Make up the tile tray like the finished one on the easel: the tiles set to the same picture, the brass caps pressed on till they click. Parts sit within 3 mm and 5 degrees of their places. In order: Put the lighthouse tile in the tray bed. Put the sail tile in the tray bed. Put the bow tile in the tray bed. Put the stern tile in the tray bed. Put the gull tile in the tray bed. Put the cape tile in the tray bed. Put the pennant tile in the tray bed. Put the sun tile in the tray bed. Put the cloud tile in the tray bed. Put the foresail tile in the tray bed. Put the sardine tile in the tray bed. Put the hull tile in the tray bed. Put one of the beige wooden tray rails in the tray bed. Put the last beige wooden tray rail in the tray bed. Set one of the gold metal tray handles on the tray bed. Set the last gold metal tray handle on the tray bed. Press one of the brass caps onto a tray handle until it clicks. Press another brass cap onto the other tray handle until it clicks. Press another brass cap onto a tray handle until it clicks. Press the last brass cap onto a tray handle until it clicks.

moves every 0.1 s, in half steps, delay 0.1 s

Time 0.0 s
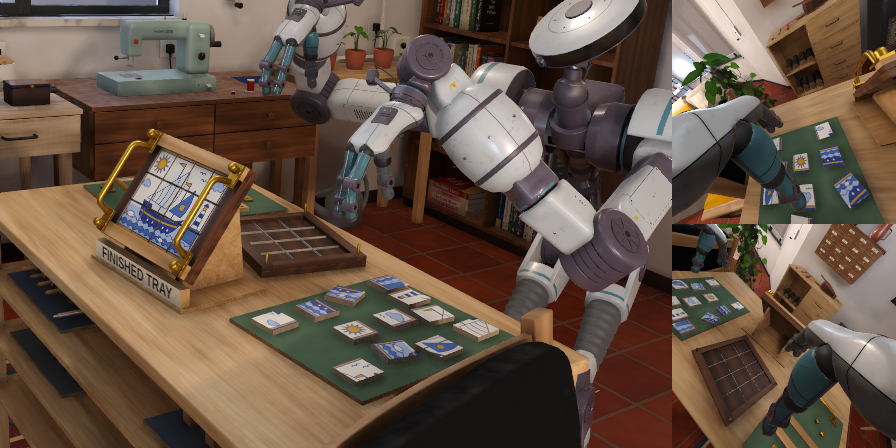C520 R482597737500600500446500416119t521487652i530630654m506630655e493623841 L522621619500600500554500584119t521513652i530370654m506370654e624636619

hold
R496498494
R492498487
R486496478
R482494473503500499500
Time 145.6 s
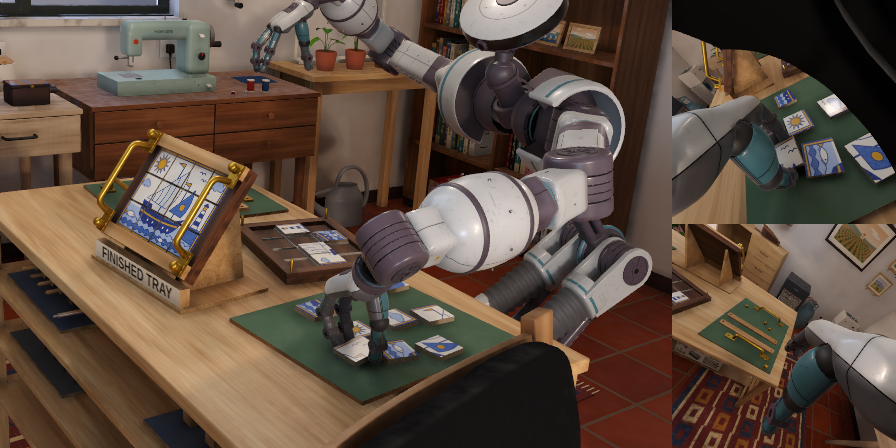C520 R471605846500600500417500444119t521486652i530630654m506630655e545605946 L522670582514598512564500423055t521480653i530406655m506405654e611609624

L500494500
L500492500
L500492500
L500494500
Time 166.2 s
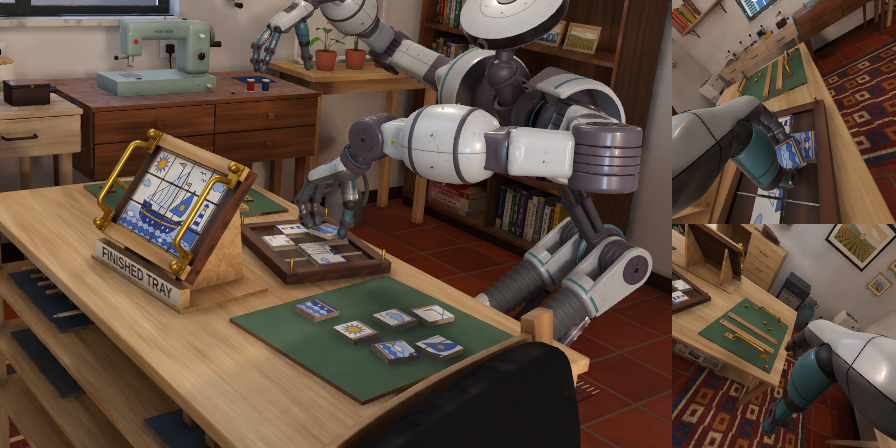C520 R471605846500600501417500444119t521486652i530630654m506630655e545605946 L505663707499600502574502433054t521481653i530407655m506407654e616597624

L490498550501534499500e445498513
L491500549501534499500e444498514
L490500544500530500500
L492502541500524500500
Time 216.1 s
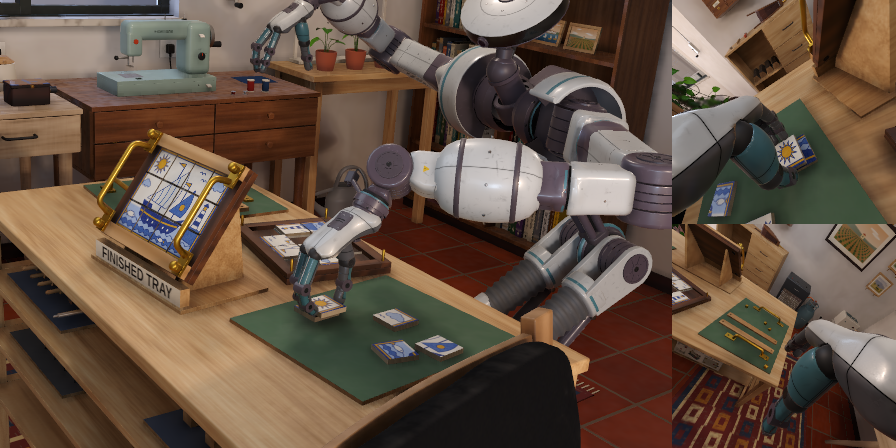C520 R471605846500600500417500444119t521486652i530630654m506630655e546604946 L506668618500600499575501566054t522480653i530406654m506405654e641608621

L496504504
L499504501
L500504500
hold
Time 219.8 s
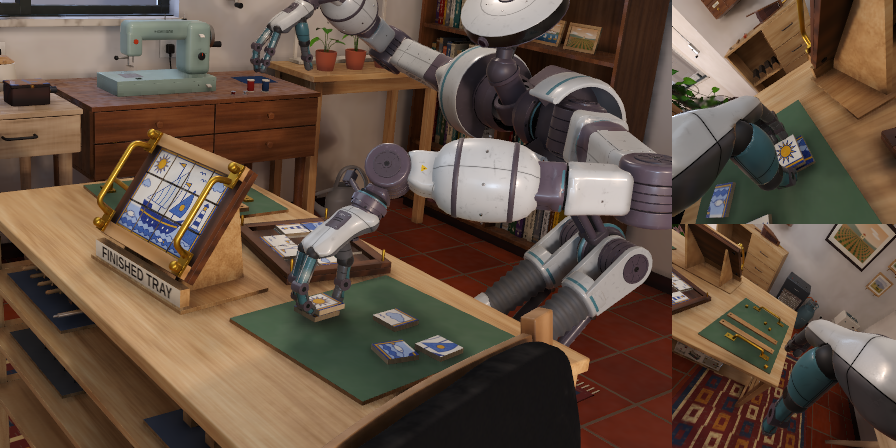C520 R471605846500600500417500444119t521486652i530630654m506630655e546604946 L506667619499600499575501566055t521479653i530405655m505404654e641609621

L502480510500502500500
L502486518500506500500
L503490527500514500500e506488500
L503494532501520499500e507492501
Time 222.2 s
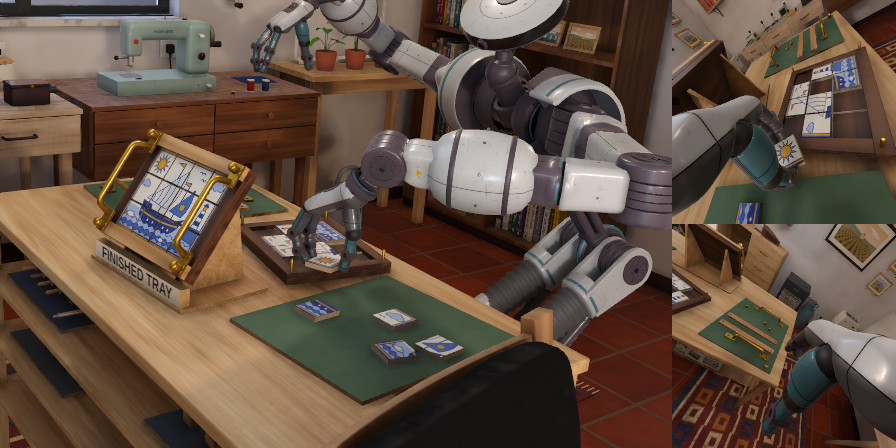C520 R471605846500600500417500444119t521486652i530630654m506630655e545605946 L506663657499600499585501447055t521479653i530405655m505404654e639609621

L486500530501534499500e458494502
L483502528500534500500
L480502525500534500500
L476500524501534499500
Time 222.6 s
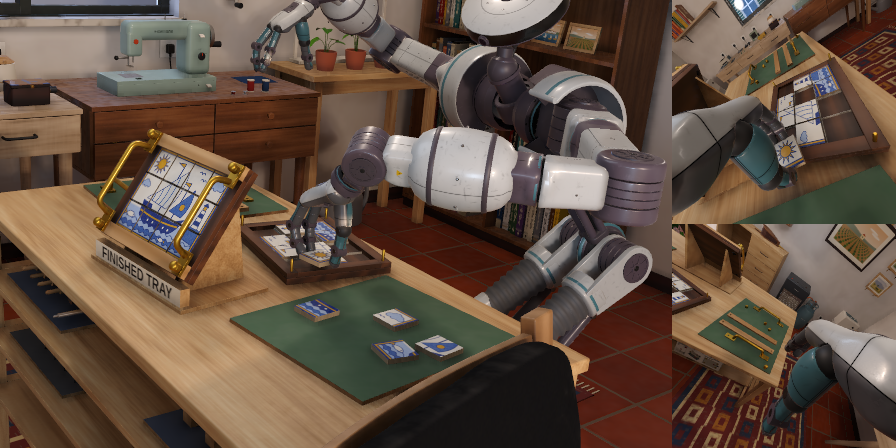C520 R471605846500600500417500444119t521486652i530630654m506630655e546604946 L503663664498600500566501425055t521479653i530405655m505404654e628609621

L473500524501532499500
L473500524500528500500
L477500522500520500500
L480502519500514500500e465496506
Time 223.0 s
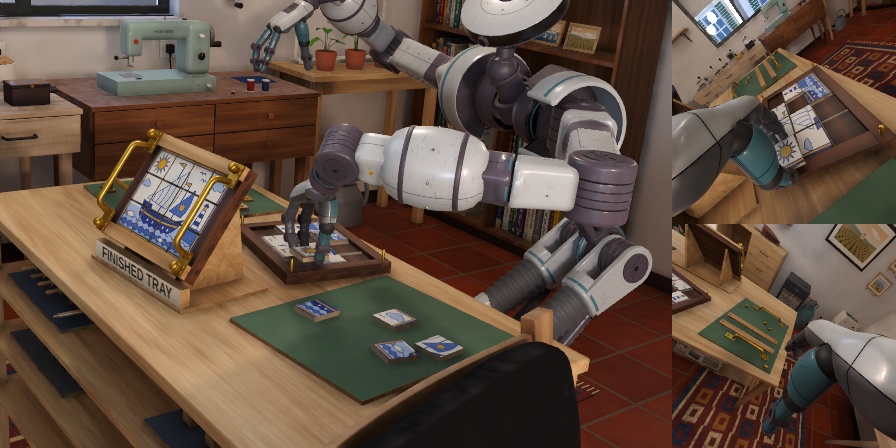C520 R471605846500600501417500444119t521486652i530630654m506630655e546604946 L497663669499600501551501414055t521479653i530405655m505404654e619610622

L485504514500508500500
L491506510
L494506503500502500500
L497508500
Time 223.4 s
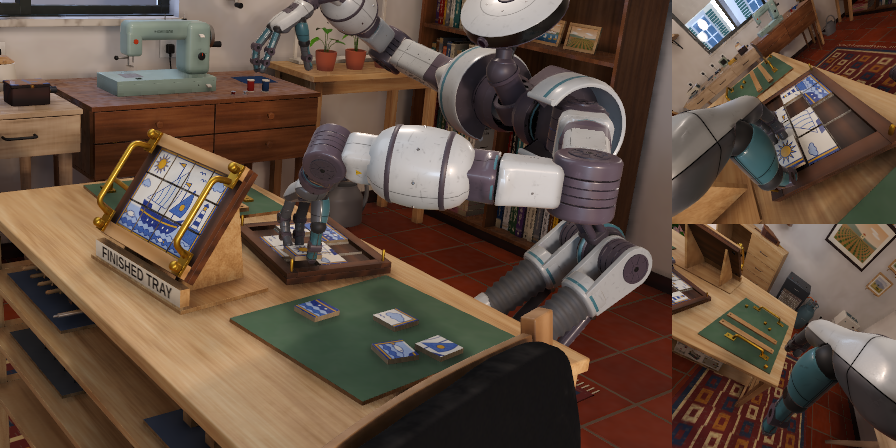C520 R471605846500600500417500444119t521486652i530630654m506630655e545604946 L495665671499600501546501411055t521479653i530405655m505404654e613610623

L499506499
L500506500
hold
hold
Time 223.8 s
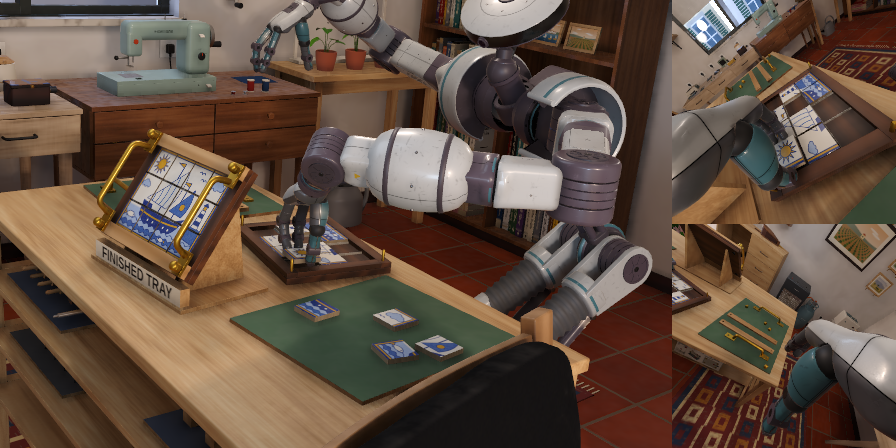C520 R471605846500600500417500444119t521486652i530630654m506630655e546604946 L494666671499600501546501411055t521479653i530405655m505404654e613610623

hold
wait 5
L499500499503500497500
L497500500505502494500
L497500500505502494500
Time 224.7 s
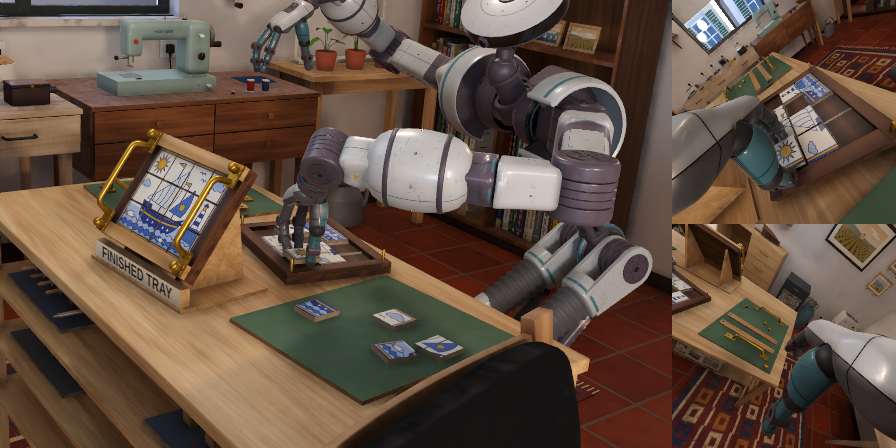C520 R471605846500600500417500444119t521486652i530630654m506630655e546604946 L494666671501600503545502411055t521479653i530405655m505404654e612611624

L499502501
L501502499
L503502500
hold
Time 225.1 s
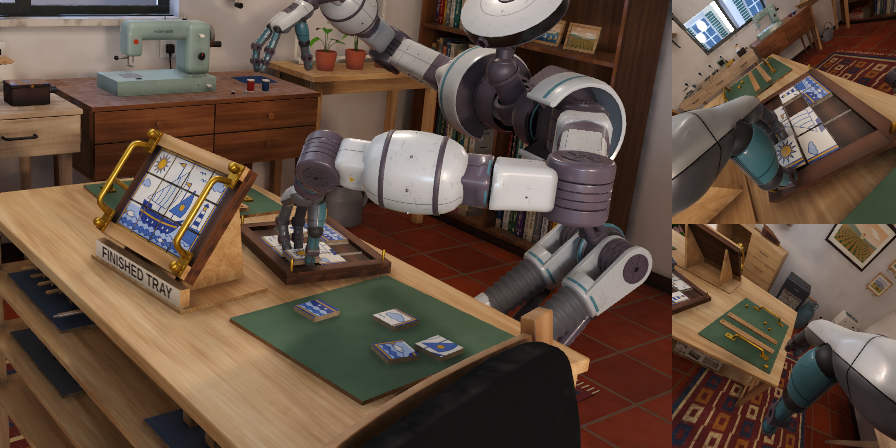C520 R471605846500600500417500444119t521486652i530630654m506630655e545604946 L494666671502600504545502411055t521479653i530405655m505404654e611611624

L500502500
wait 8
Lt501497500i500502500m500501500
Lt500499500i500501500m500501500
Lt500501500i500499500m500499500
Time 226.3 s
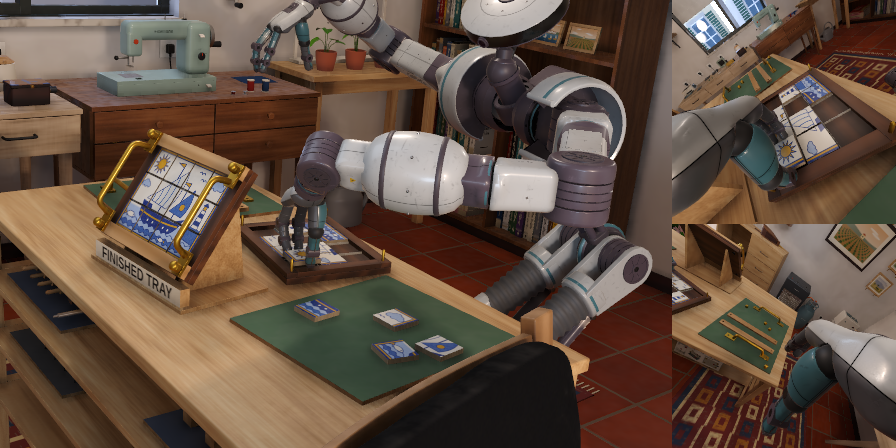C520 R471605846500600500417500444119t521486652i530630654m506630655e546604946 L494667671502600504545502411055t522480653i530405655m505404654e611611624

hold
Lt500501500i500499500m500498500
Lt500502500i500497500m500497500
Lt500505500i500494500m500494500
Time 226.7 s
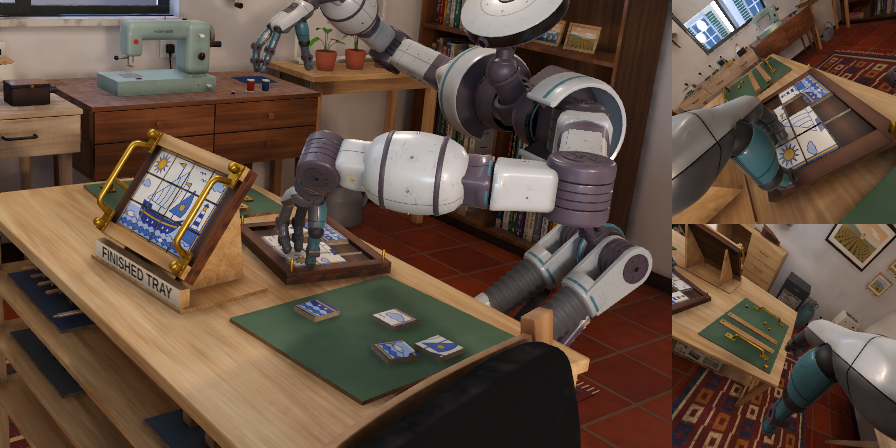C520 R471605846500600500417500444119t521486652i530630654m506630655e546604946 L494667671502600504545502411058t521481653i530404655m505403654e611611624

Lt500505500m500496500
hold
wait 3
L500498500
L500494500
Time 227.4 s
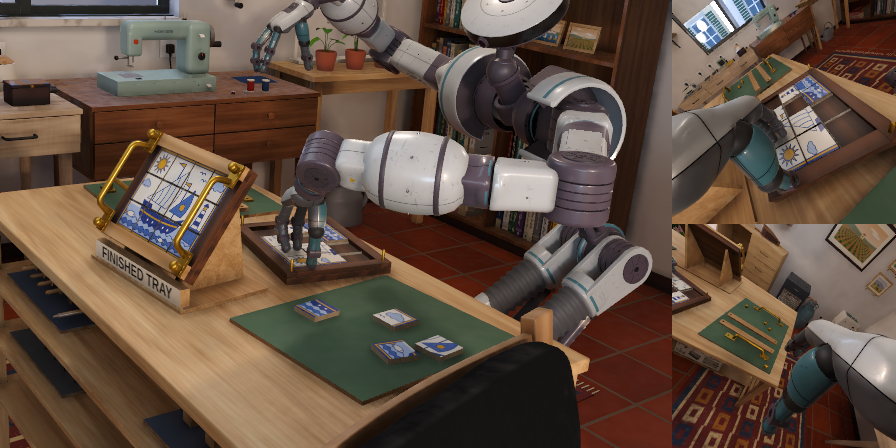C520 R471605846500600500417500444119t521486652i530630654m506630655e546604946 L494667671502600504545502411068t521486653i530398655m505398654e611611624

L500490500499500501500
L500488500
L500484500499500501500
L499482501497500500500
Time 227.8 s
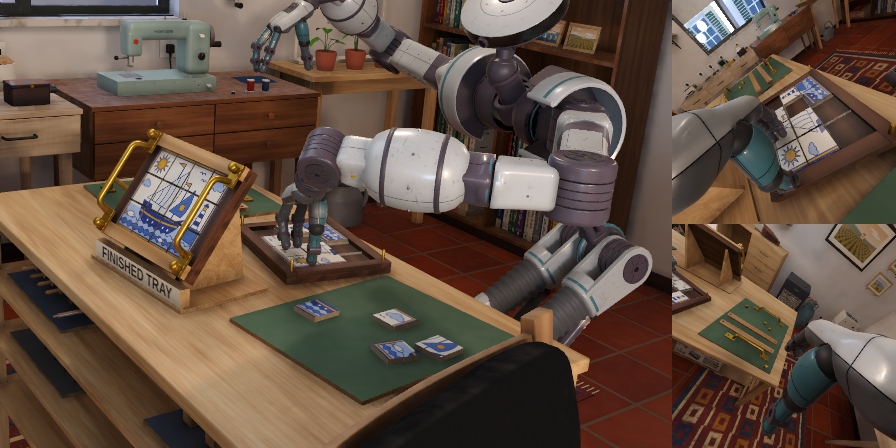C520 R471605846500600500417500444119t521486652i530630654m506630655e546604946 L494665671501600503545502411068t521486653i530398655m505398654e611610624

L500480500497498500500
L500480500499498501500
L500482500499500501500e503486500
L500484503499502501500
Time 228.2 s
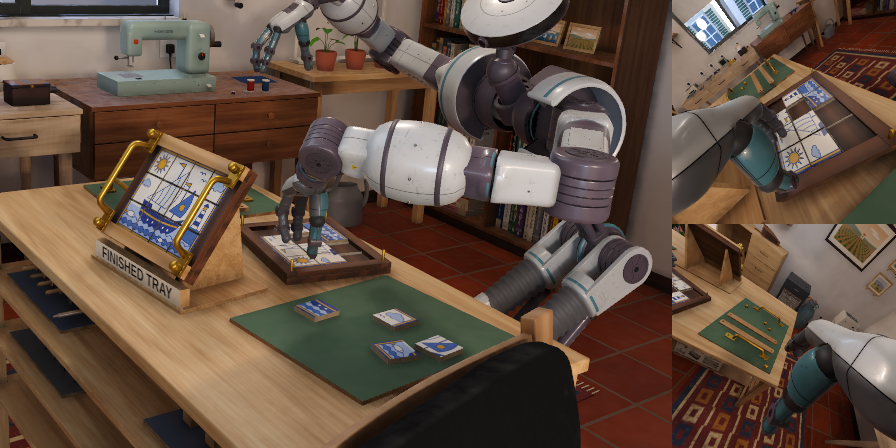C520 R471605846500600500417500444119t521486652i530630654m506630655e545604946 L494661671501600502546501411068t521486653i530398655m505398654e612609624

L500486503499500501500
L500490500
L500492500499500501500
hold
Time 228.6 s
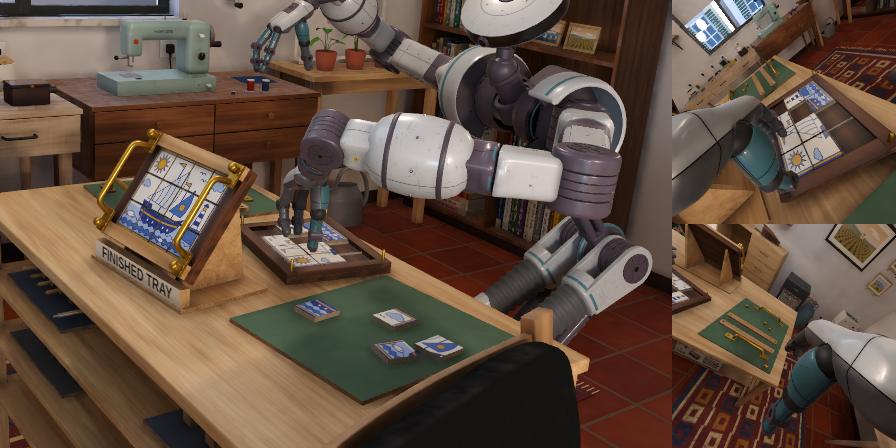C520 R471605846500600500417500444119t521486652i530630654m506630655e546604946 L494658671500600501546501411068t521486653i530398655m505398654e612607624

hold
hold
B500500505
B500500519
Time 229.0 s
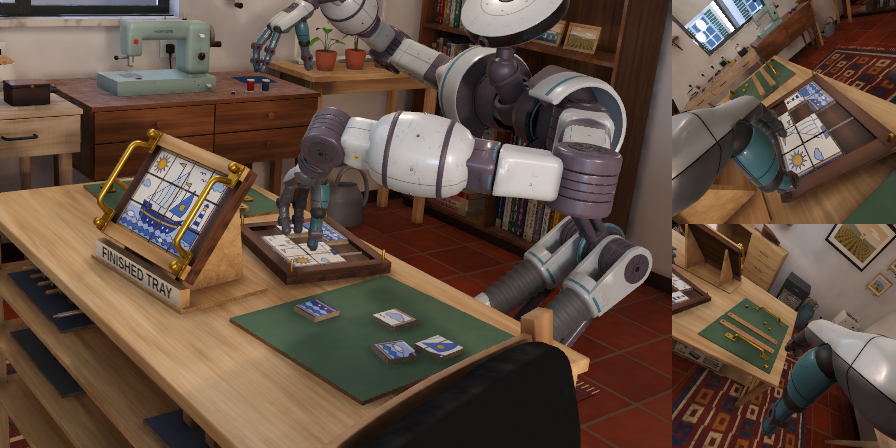C520 R471605846500600500417500444119t521486652i530630654m506630655e545604946 L494657671499600500546501411068t521486653i530398655m505398654e613607624

B500500537
B500500550
B500500551
B500500541
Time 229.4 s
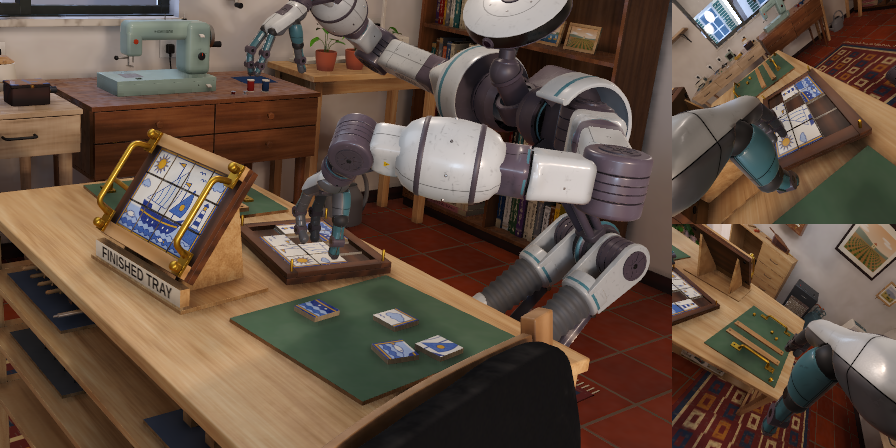C520 R467605830500600500423500437119t521486652i530630654m506630655e532604937 L507657658500600500554500416068t521486653i530398655m505398654e629607622

B500500523
hold
hold
L498500501
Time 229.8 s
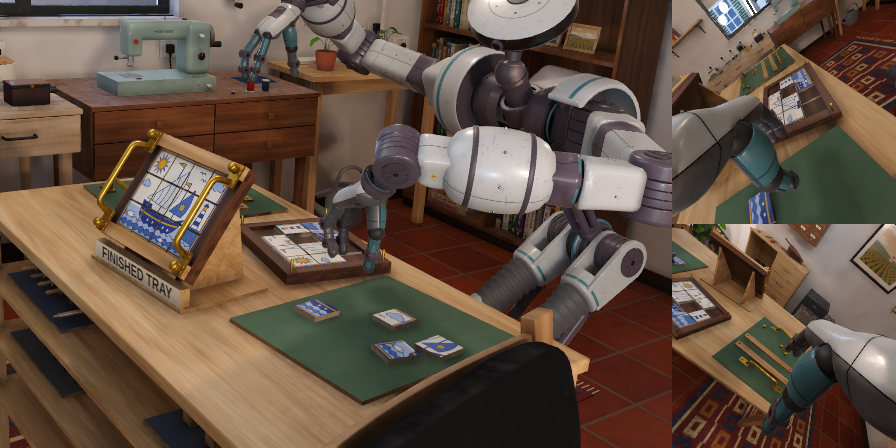C520 R465605815500600501428500430119t521486652i530630654m506630655e521604927 L519657648499600501560501420068t521486653i530398655m505398654e643607621

hold
hold
hold
hold
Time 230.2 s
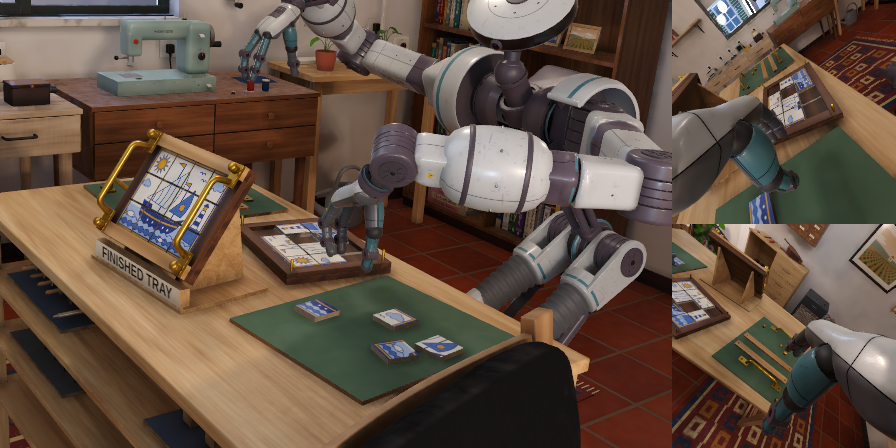C520 R465605816500600500428500431119t521486652i530630654m506630655e522604928 L518657648499600500560501420068t521486653i530398655m505398654e643607621

hold
L498500497
L497500492
L495500487
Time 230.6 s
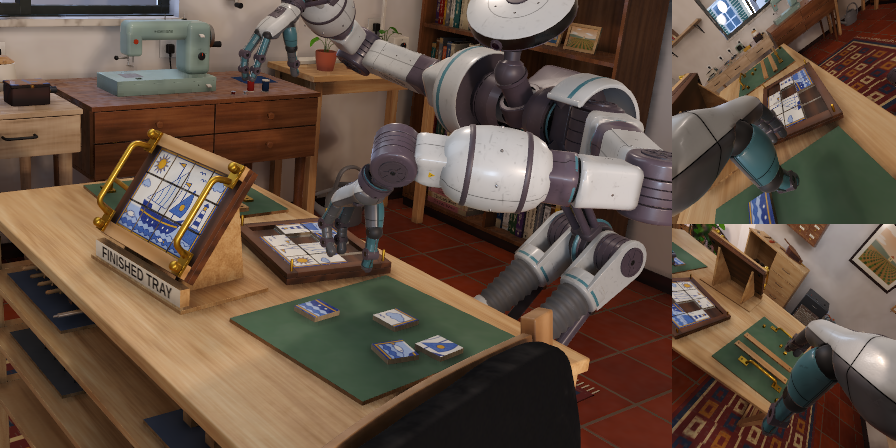C520 R465605816500600500428500431119t521486652i530630654m506630655e522604928 L518657648499600500560501420068t521486653i530398655m505398654e642607621

L490500480
L485500471500498500500
L480500462500496500500
L473500453500494500500
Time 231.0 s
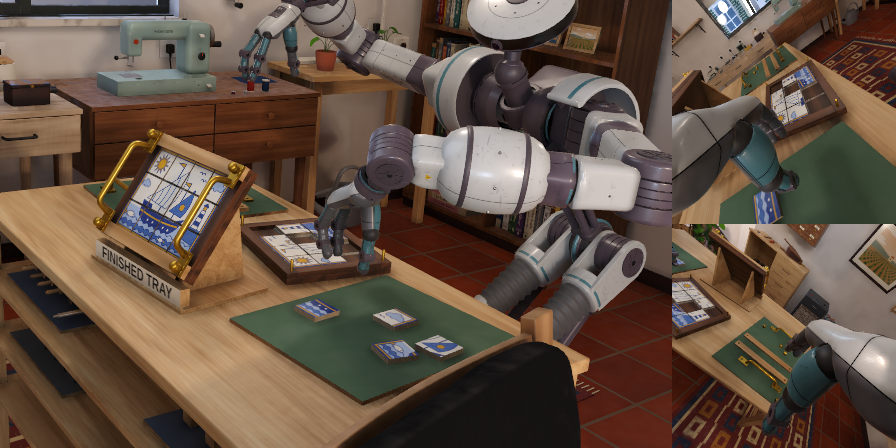C520 R465605816500600500428500431119t521486652i530630654m506630655e522604928 L516657644499600500561501420068t521486653i530398655m505398654e640607621

L468502446500494500500e470496503
L468502446500492500500
L472500448498492501500
L477504454497494500500
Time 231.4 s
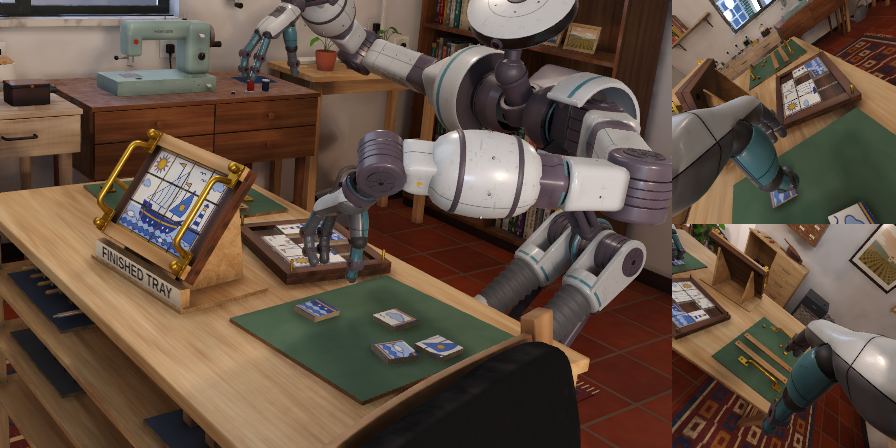C520 R465605815500600500428500431119t521486652i530630654m506630655e522604928 L510657633499600501564501423068t521486653i530398655m505398654e634607622

L480506458497496500500
L483512468
L487518474498498501500
L491526482
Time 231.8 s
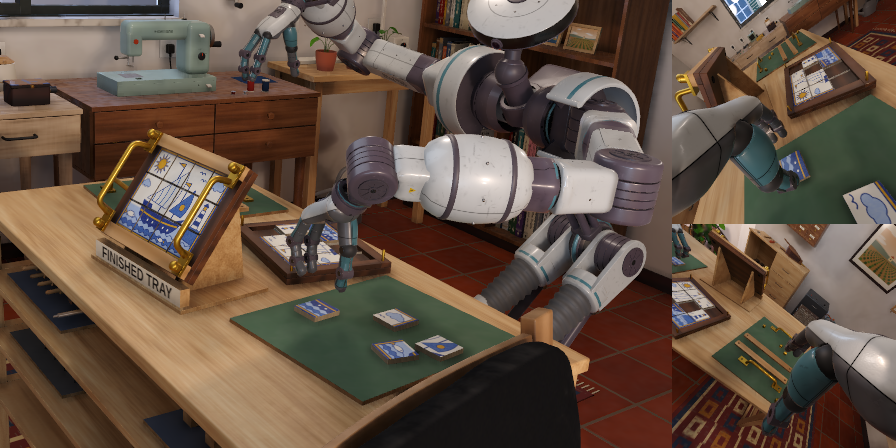C520 R465605816500600500428500431119t521486652i530630654m506630655e522604928 L505659623500600501567501425068t521486653i530398655m505398654e628609623

L493530491e493506501
L495532497e493504501
L496528498
L500526500500500500500
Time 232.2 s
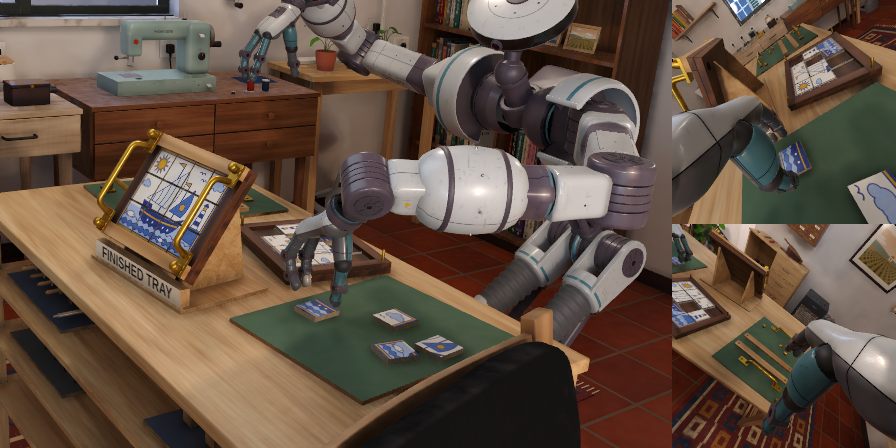C520 R465605816500600500428500431119t521486652i530630654m506630655e522604928 L504665621499600500567501426068t521486653i530398655m505398654e627611623

L503524500
L503518500
L501514502
L500510500
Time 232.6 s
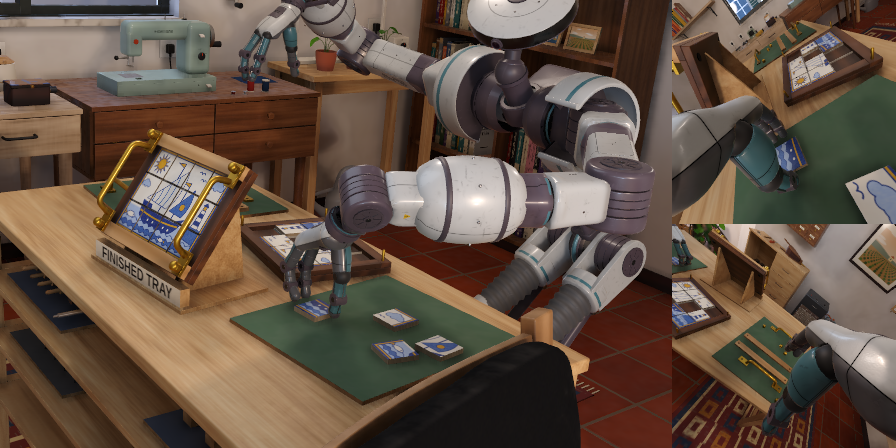C520 R465605816500600500428500431119t521486652i530630654m506630655e522604928 L504670621499600500567501426068t521486653i530398655m505398654e627613623

L500506500
L500504500
hold
hold
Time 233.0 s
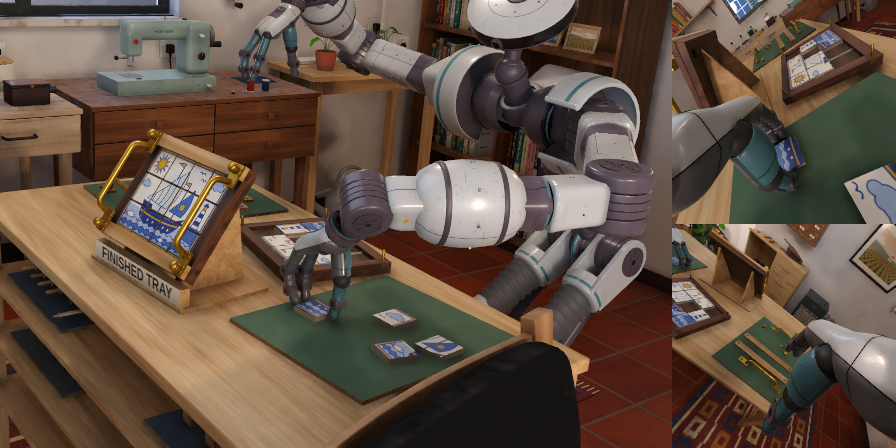C520 R465605816500600500428500431119t521486652i530630654m506630655e522604928 L504672621499600500567501426068t521486653i530398655m505398654e627613623

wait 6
Lt500495500i500503500m501503501
Lt500492500i500506500m501506501
Lt500489500i500509500m500509500
Lt500496500i500505500m500506500
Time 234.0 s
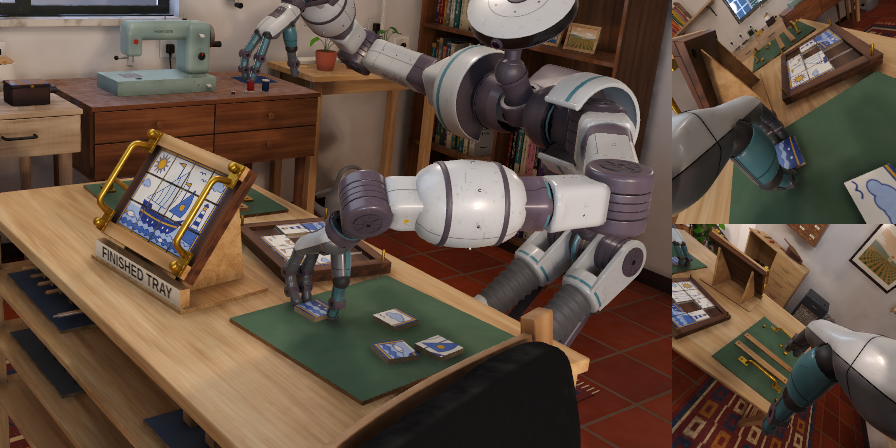C520 R465605816500600500428500431119t521486652i530630654m506630655e522604928 L504672621499600500567501426058t521481653i530402655m506403655e627613623

Lt500501500i500501500m500501500
Lt500498499i500503499m500501499
Lt500494499i500504499m500502499
hold
Lt500494500
Lm500502500
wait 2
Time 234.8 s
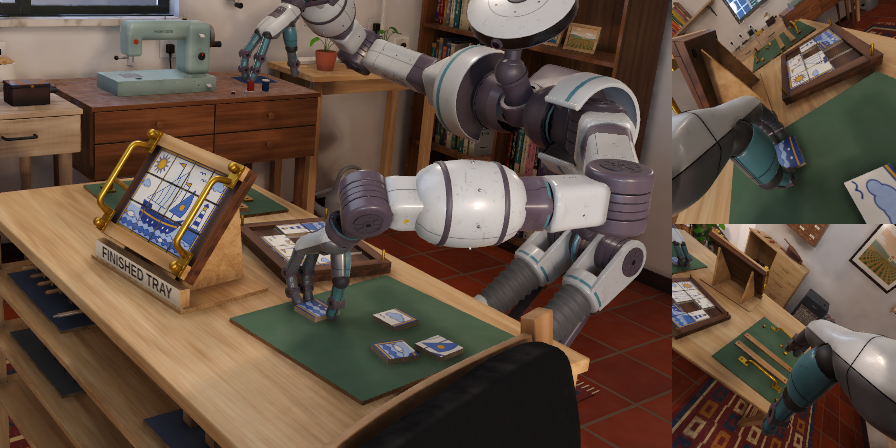C520 R465605816500600500428500431119t521486652i530630654m506630655e522604928 L504672621499600500567500426054t521479653i530405654m506405655e627613623

hold
L500502500
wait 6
L500500500
L500498500
L500496500
L500492500
L500488500
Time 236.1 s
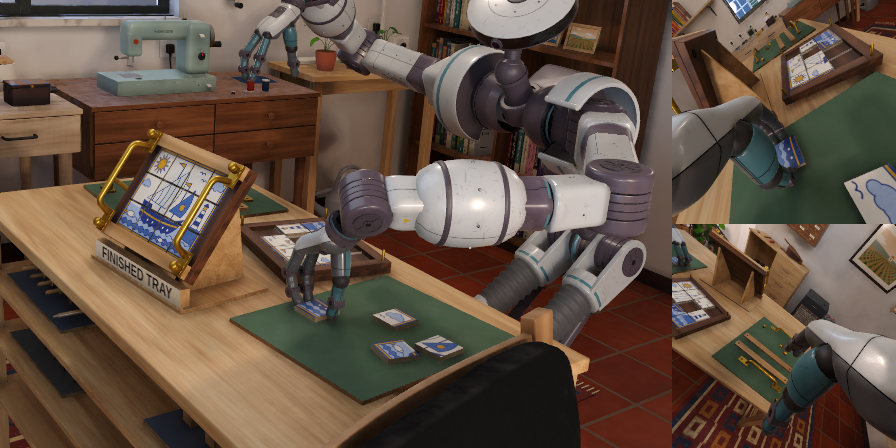C520 R465605816500600500428500431119t521486652i530630654m506630655e522604928 L504671621499600500567500426054t521479653i530405654m506405655e627613623

L500488500
L500488500t500495499i500504500m500503499
L500488500i500504500m500504499
L506490498t500501500i500499500m500501500
